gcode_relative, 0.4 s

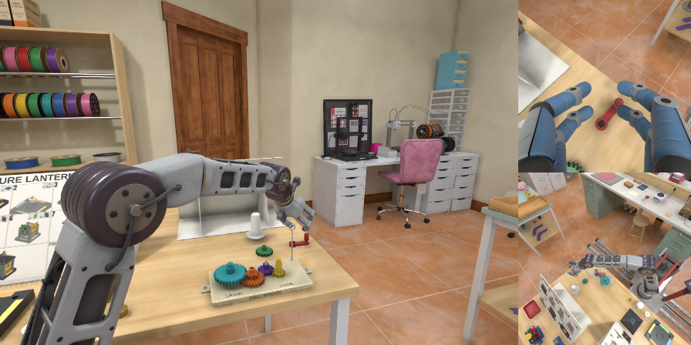R 753 -562 79, 46 -50 -73, -75 -67 -1, 33, tips 18 -24 147, 18 25 147, -18 24 146, -18 -24 146. Camera 31 -253 424, 95 -23 -22, -24 -97 -2

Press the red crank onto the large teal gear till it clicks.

G91 G1 X-1.4 Y13.2 Z-15.9 A1.1 B1.4 C-15.6 S32.7
